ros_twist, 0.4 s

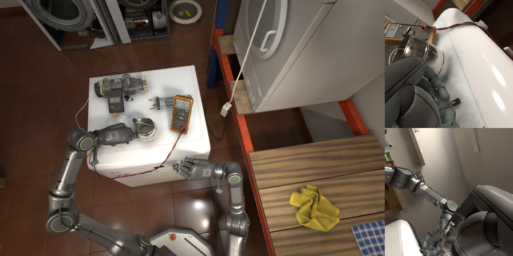R 489 314 62, -17 91 -39, -60 22 77, 0, tips 19 46 148, 19 66 148, 8 54 75, -12 51 67, -26 49 60. L 452 601 11, 17 21 -96, -79 61 -1, 7, tips 21 -38 128, 21 -74 130, 7 -52 89, -12 -48 78, -26 -47 71. Camera 372 153 965, 31 22 -93, 59 -81 1

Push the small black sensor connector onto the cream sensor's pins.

right_twist: {linear: {x: 0.000, y: 0.000, z: 0.000}, angular: {x: 0.00, y: 0.00, z: 0.00}}
right_gripper: {position: 0.000}
right_thumb: {thumb_x: 0.000, thumb_y: 0.000, thumb_z: 0.000}
right_index: {index_x: 0.000, index_y: 0.000, index_z: 0.000}
right_middle: {middle_x: 0.000, middle_y: 0.000, middle_z: 0.000}
right_ring: {ring_x: 0.000, ring_y: 0.000, ring_z: 0.000}
right_little: {little_x: 0.000, little_y: 0.000, little_z: 0.000}
left_twist: {linear: {x: 0.009, y: -0.005, z: -0.020}, angular: {x: 0.04, y: -0.02, z: -0.19}}
left_gripper: {position: 0.007}
left_thumb: {thumb_x: 0.000, thumb_y: 0.000, thumb_z: 0.000}
left_index: {index_x: 0.000, index_y: 0.000, index_z: 0.000}
left_middle: {middle_x: 0.000, middle_y: 0.000, middle_z: 0.000}
left_ring: {ring_x: 0.000, ring_y: 0.000, ring_z: 0.000}
left_little: {little_x: 0.000, little_y: 0.000, little_z: 0.000}
